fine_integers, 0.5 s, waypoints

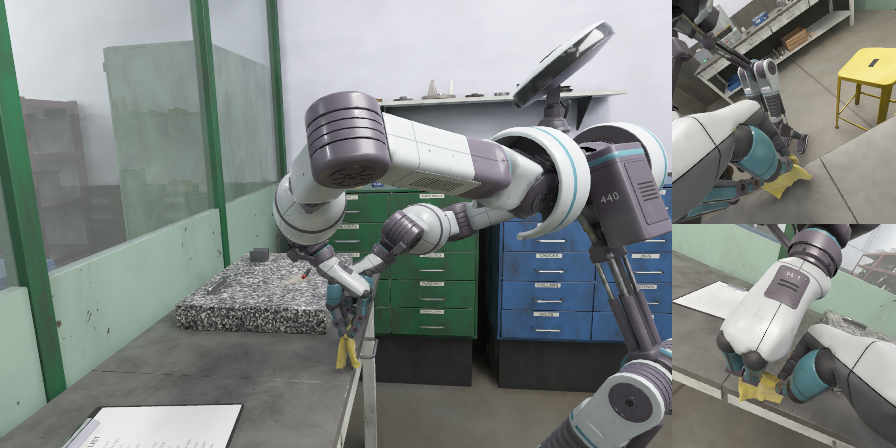R 358 444 944, -12 18 -98, 71 70 5, 0, tips 22 48 153, 26 69 155, 9 56 78. L 310 491 947, 2 8 -100, 72 69 7, 0, tips 22 -47 153, 25 -67 154, 9 -56 79. Camera -533 1104 1401, 80 -56 -19, -58 -81 -4
35838,44434,94398,-11398,-27281,-1881,0,2206,4846,15339,2567,6879,15534,899,5606,7827,30957,49142,94747,-12200,-28794,-1296,0,2181,-4705,15262,2520,-6716,15442,899,-5611,7852

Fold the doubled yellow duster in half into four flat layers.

34805,43414,92933,-11408,-27278,-1836,55,2301,6219,14882,2727,5557,15061,902,5608,7817,29902,48074,93242,-12198,-28799,-1247,47,2289,-5727,14945,2655,-5804,15127,896,-5533,7935
